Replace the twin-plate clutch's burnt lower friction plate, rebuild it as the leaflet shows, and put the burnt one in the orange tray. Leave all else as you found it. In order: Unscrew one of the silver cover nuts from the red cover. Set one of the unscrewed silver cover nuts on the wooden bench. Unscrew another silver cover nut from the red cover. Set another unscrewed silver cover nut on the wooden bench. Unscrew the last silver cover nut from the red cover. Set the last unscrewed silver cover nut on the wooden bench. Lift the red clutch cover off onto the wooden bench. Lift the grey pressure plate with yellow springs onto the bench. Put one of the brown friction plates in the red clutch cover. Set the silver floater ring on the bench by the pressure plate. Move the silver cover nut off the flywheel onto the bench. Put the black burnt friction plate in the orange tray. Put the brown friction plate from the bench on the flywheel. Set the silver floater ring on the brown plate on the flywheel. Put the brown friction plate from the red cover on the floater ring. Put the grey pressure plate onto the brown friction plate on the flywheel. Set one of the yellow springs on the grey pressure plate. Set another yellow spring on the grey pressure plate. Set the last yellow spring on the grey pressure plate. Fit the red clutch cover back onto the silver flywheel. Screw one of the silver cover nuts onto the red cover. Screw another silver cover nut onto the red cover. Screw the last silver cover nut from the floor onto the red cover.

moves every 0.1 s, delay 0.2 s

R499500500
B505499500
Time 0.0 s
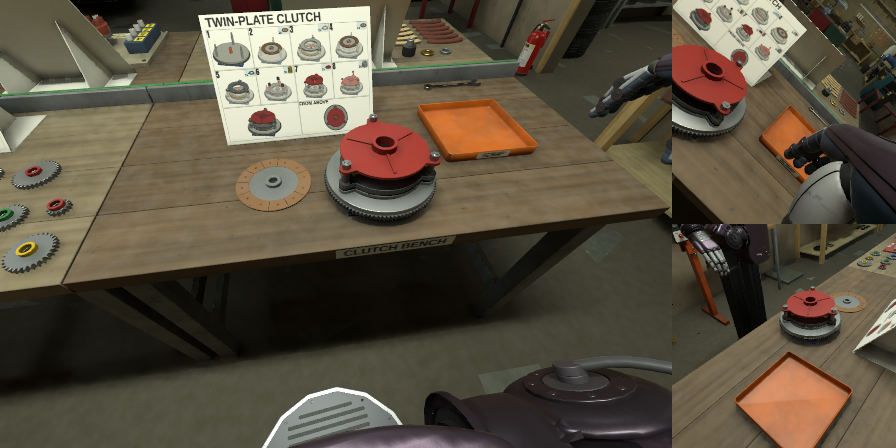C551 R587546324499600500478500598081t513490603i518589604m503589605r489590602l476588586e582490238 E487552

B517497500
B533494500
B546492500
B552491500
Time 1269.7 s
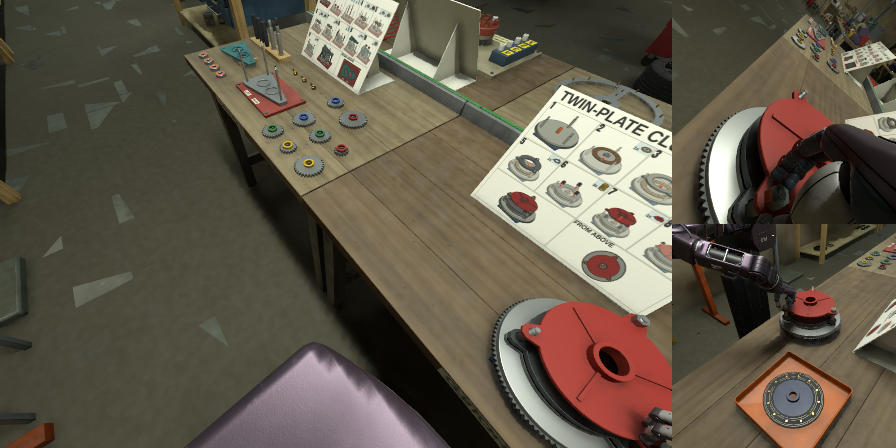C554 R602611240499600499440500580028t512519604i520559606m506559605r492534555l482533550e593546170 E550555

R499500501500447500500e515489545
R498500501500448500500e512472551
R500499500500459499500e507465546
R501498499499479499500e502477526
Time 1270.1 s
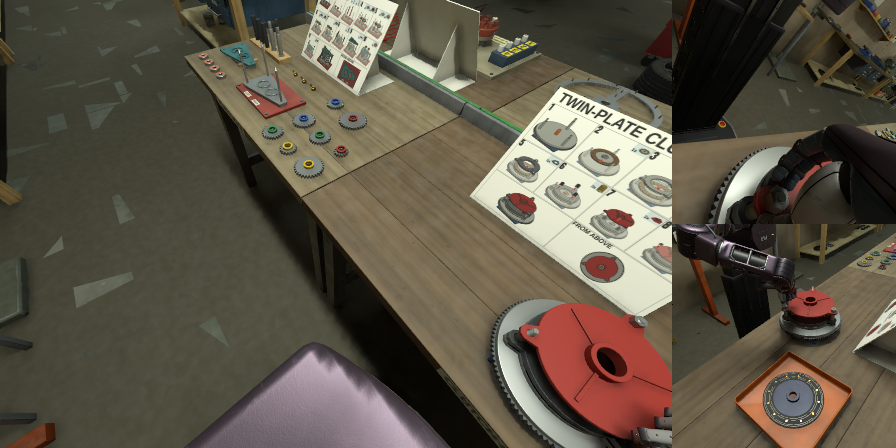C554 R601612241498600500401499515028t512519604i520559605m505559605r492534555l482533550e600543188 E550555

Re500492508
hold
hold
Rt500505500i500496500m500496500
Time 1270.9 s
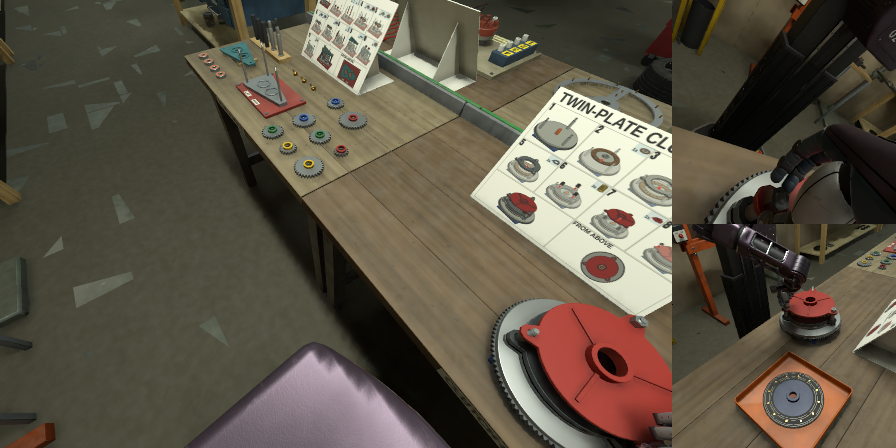C554 R602612240499600499401499488021t512522604i520555605m505556605r492534555l482533550e601537195 E550555

Rt500503500m500496500
Ri499500500m500499500
Rt501507498i499499499m500497499r500500499l500500499
Rt501512496i499496498m499495497r500500497l501500498
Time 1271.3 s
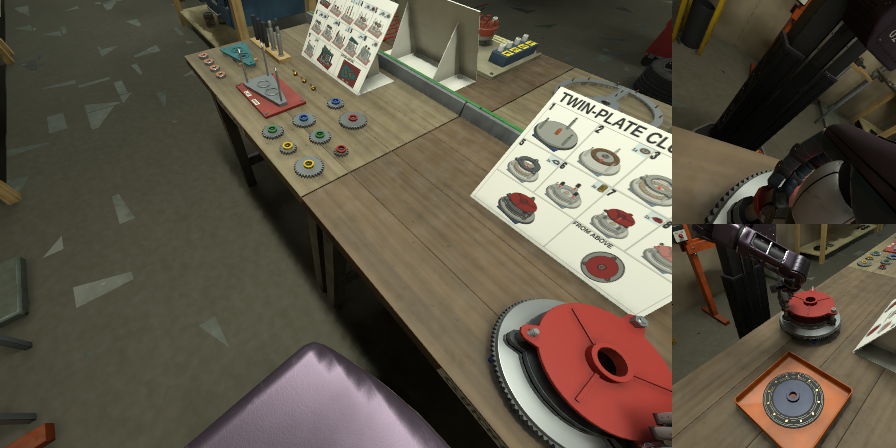C554 R602612240499600499401499488013t513526604i519551605m506552605r492534555l482533550e601537195 E550555

Rt501512496
Rt501512496i500495499m500494497l501500498
Rr500500498l500500498
Rr500500498l500500498
Rr500500498l500500498
Rr500500498
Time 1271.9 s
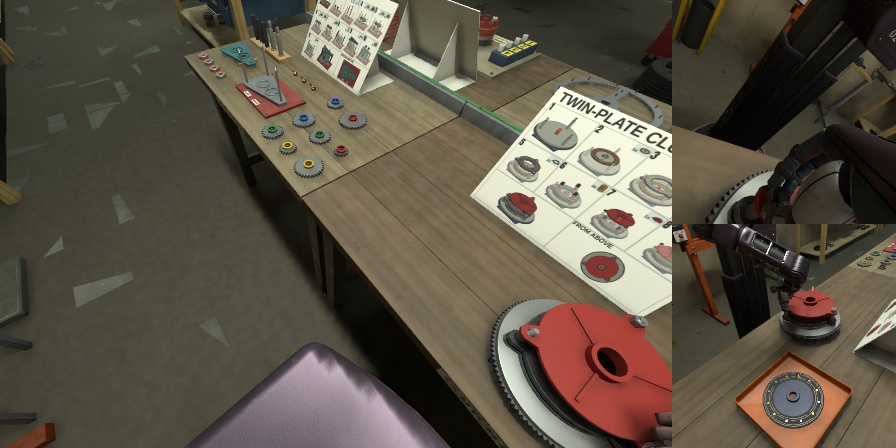C554 R602612240499600499401499488010t513528604i520549605m506552604r492533552l483533547e600537195 E550555

Rr500500498l500501498
R498499500500509500500
R498499500500526500500
R498499500500539500500t500509497i499498499m499495498r500501499l500501499e494513462
R498499500500544499500t500507498m499496499e491519456
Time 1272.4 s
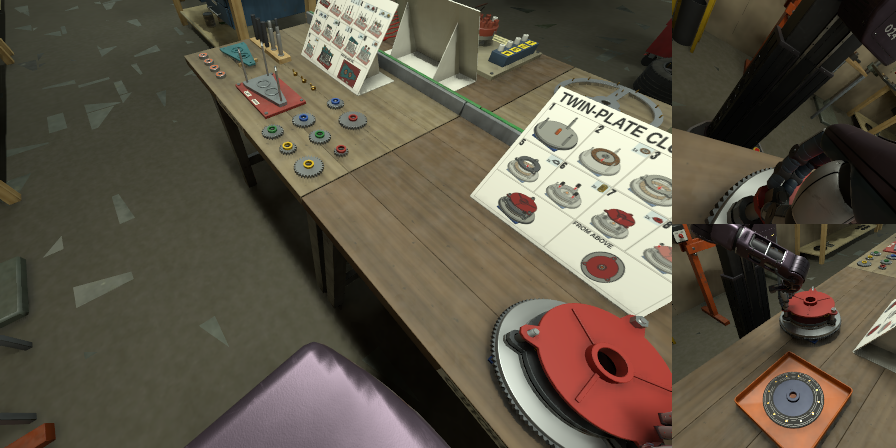C554 R602612240499600498400499503010t513528604i520549605m506552604r492533549l482534544e600537191 E550555

R497499500500544499500l500501499e487520454
R498499501500544500500t501508497m500495498r499501499e484516456
R498499501500544500500e483509462
R498500501500544500500t501510497i500497499m500494498e482506464
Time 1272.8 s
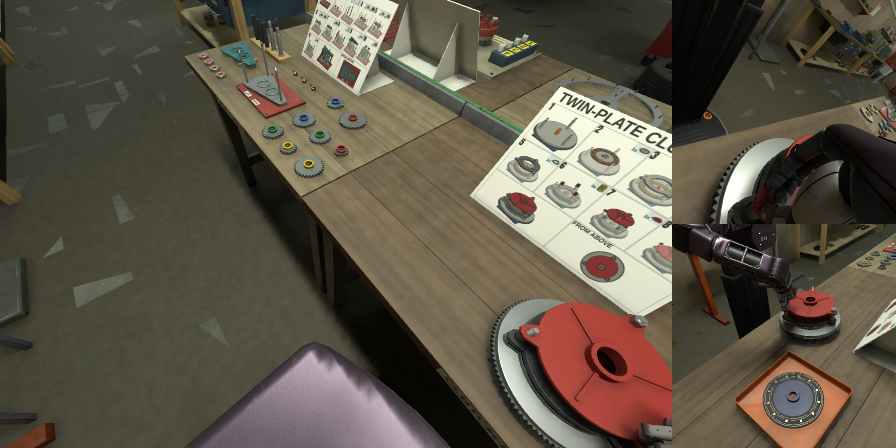C554 R601612240499600499416500555011t512527604i519549604m505552605r492534548l482535543e597543178 E550555

R498499501500545500500t501511497r500501499e481507467
R499499500500544500500
R499500500499543500500i499496499m499493497
R498500501499543500500r500501500
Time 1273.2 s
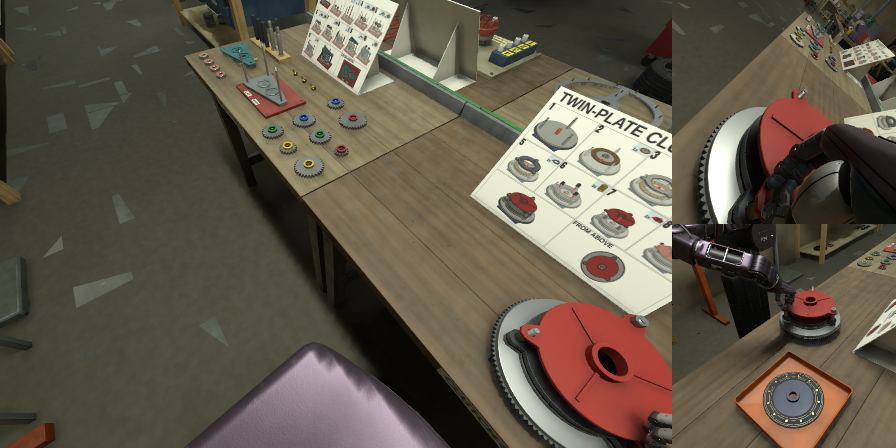C554 R601612240499600499465500594010t513528604i520549604m506552605r491535547l482535543e590546164 E550555

R498500501500543500500
R499500501500542500500
R500500500499543500500
R500500501499544500500
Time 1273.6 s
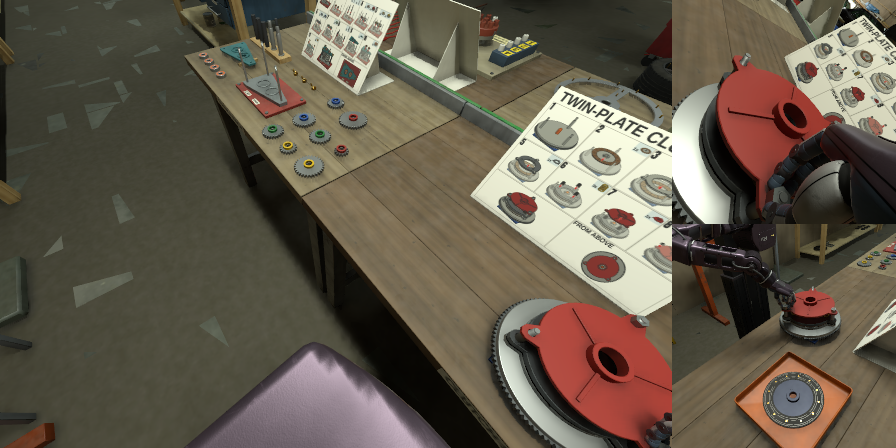C554 R601612241498600500524501597010t513528604i520549604m505552605r492536547l482535543e584548156 E550555

R500500501499545499500
R501500501499545499500
R501500500500541499500
R501500500500532500500
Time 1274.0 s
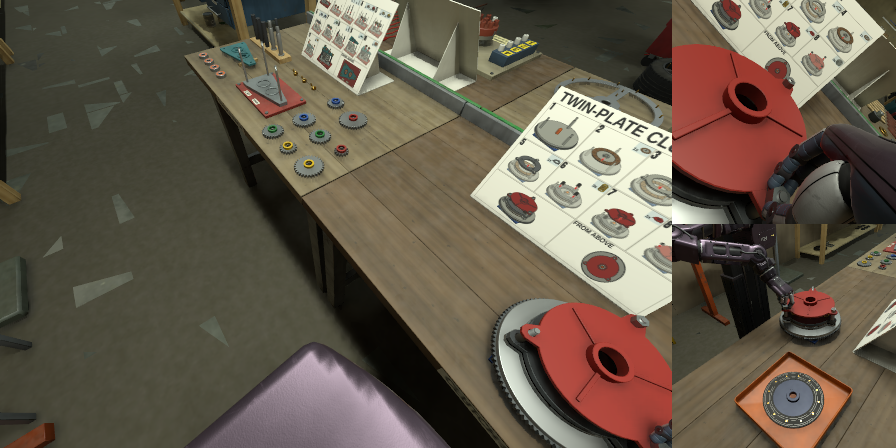C554 R601612241498600500580501560010t513529604i520549605m505552605r492536547l482535543e589548162 E550555

R500500500499524500500t499508498
R499501501499520501500t499506498i499498499m500494498
R499500501499519500500e512476530
R500500499499514500500e510464529
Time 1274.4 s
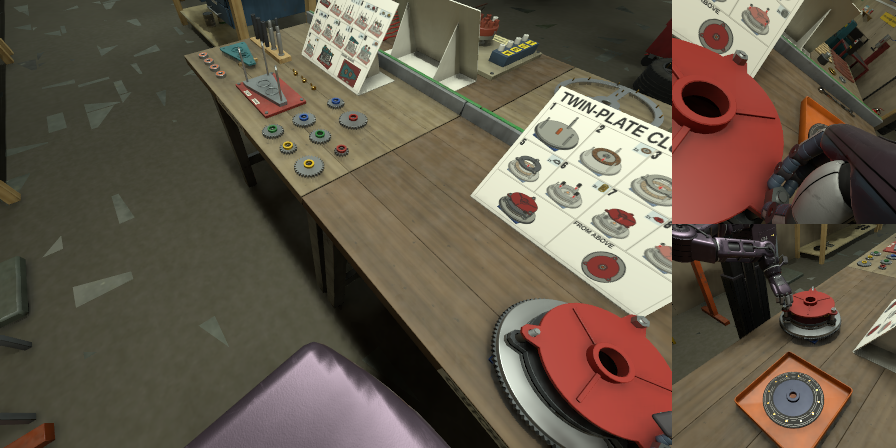C554 R602612241498600501597501525010t512528604i520549604m505552605r492536547l482535543e594548171 E550555

Rt501507498e505474517
Rt501510497i500497499
R499500499500500500500t501511497m500494497
R499500499t501512496m500493497
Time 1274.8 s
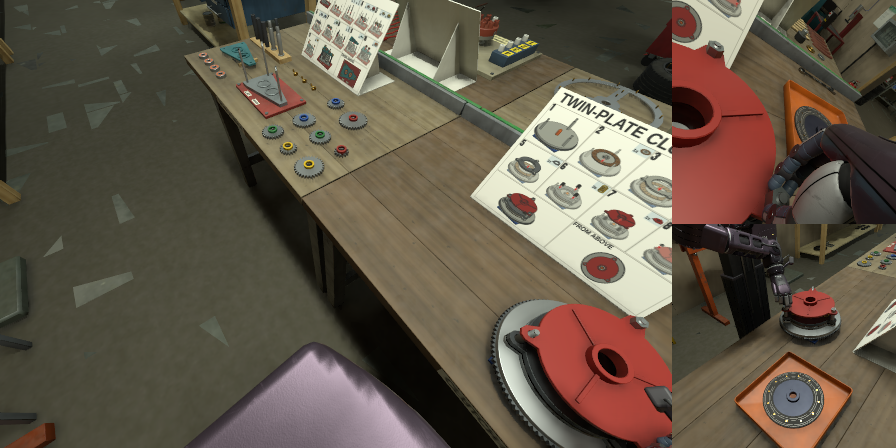C554 R602613241499600501599501513011t512527604i519549604m505552605r492536547l482535543e597540178 E550555

Ri499497499
Rt500507498i499498499m500496498
Rt500502500i500499500m500499500
Rt500498500i500501500m500501500
Rt500496500i500504500m500503500
Rt500493500i500508500m500507500r500500501l500500501
Rt500493500i500509501r500498503
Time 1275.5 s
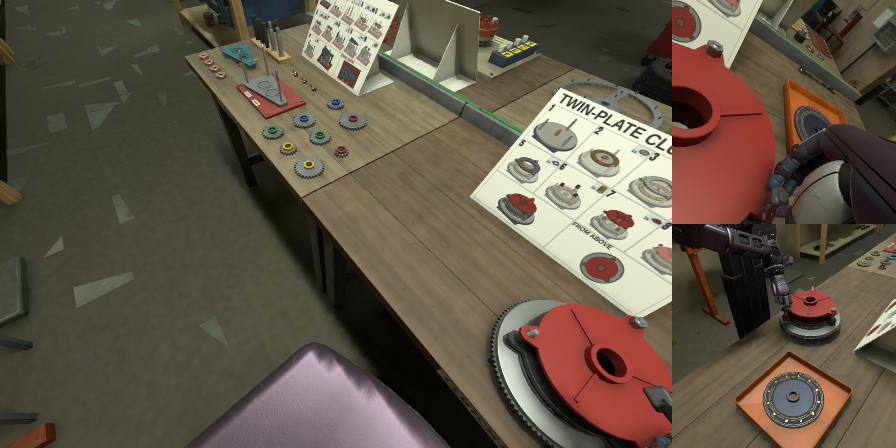C554 R602613241499600501599501512012t513526604i520549604m505553605r492536547l482535543e597540179 E550555

Rt500496500i500507501m500505500r500499503l500498504
Rm500502500r500499505l500499503
Rl501498503
Ri500502500r500500503l501499503
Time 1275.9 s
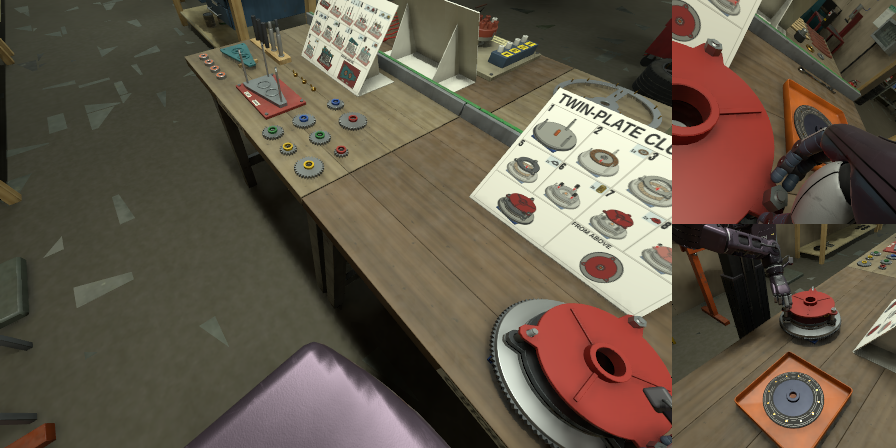C554 R602613241499600501599501512027t513519604i520558605m505559605r492535549l482534545e597540179 E550555

Ri500501500
Ri500499500r500500502
Ri500499500l500500501
Rl500500501
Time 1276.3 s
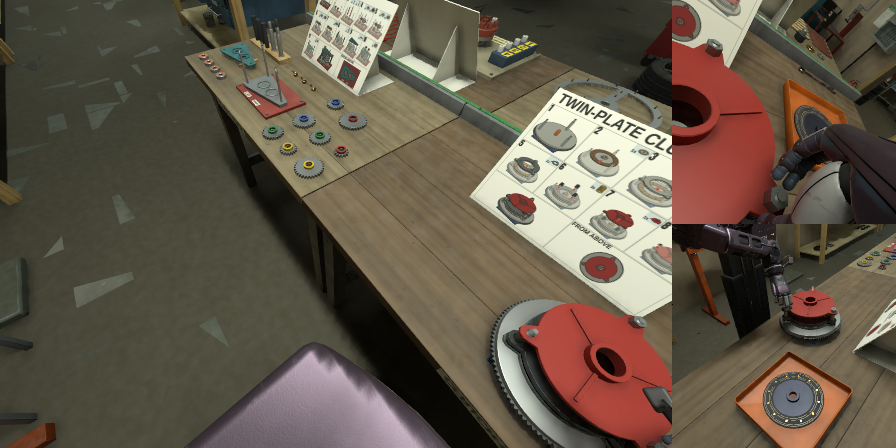C554 R602613241499600501599501513028t512519604i520560605m505560605r492535554l482533549e597540179 E550555

R499500501500484500500r500499501
R499500501500463500500e481519454
R498500500501450500500e472528442
R498500498501447500500e470525449
R499500499500448500500e476514464
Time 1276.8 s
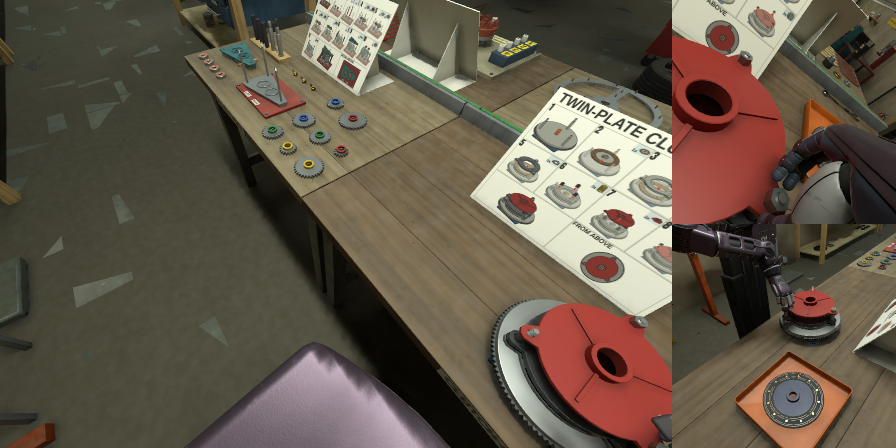C554 R602612241498600500590502543028t512519604i519559605m505560605r492534556l482533550e594541171 E550555

R500500501501452500500
R500500501501456500500
R501500501501458500500
R500500500501458501500
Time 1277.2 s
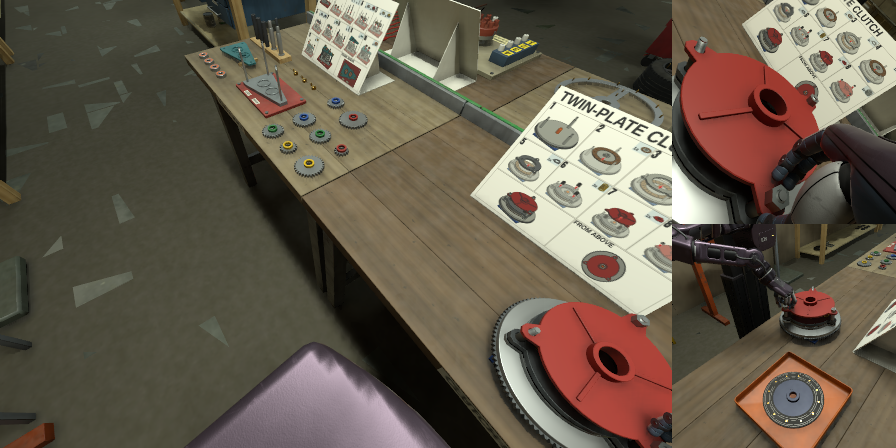C554 R602611241498600499541502591028t512519604i520559605m505560605r492534556l482533550e585548157 E550555

R500500500501456501500
R499500501501451500500
R499500502501448500500
R499500502501446500500e521502533
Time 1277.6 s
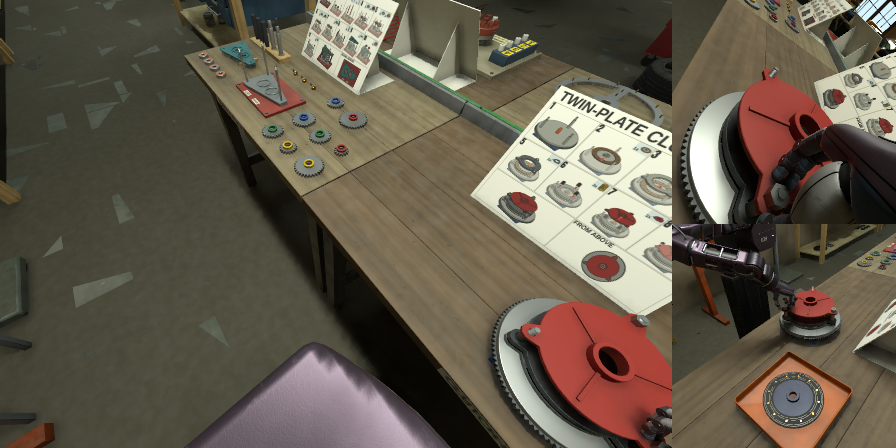C554 R602612240499600499471501596028t512519604i520559605m505560605r492534556l482533550e588547161 E550555

R499499501501445501500e521502539
R499499501500444501500e519499542
R499499501500445500500e516493544
R498501501500447500500e514479550
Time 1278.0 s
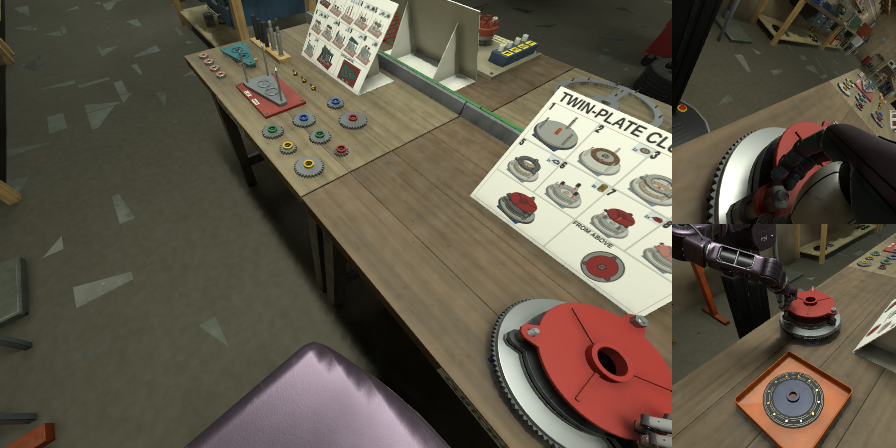C554 R602612241499600499412499548028t512519604i520559605m505560605r492534556l482533550e596547177 E550555

R499500500500453499500e509465551
R500499499499471499500e504471535
R500499498499489499500
hold
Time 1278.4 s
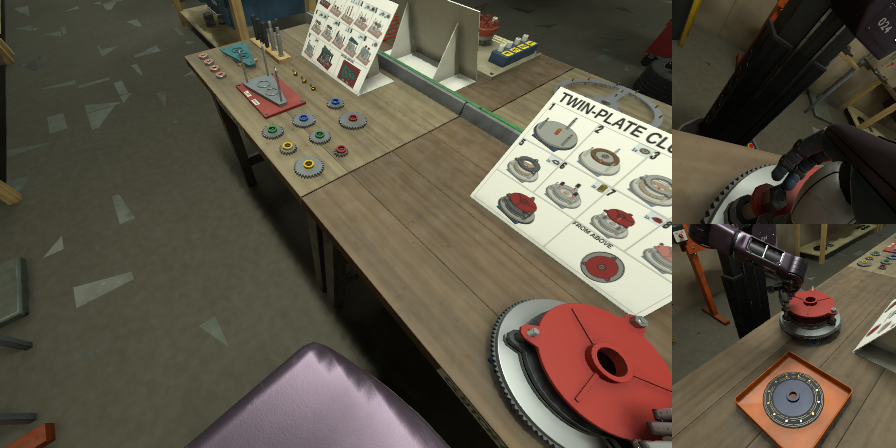C554 R602612240499600499401499489028t512519604i520559605m505560605r492534556l482533550e601537194 E550555

hold
Rm500499500
Rt500507500i500493500m500492500
Rt500504500i500498500m500498500r500500499
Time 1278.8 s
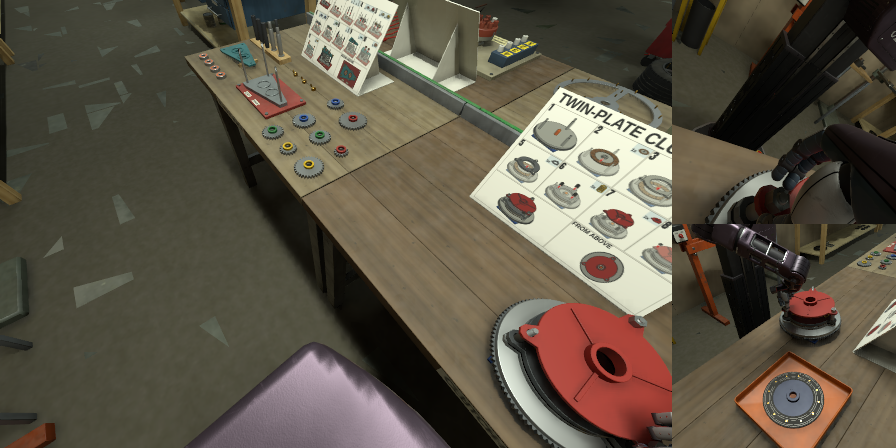C554 R602613240499600499401499487028t512519604i520559605m505560605r492534556l482533550e601537195 E550555

Rt500504500i500496500m500499500r500500499
Rt500503500i500495500m500501499r500501500
Ri500495500m500501500r500500501
Rt500503500i500496500
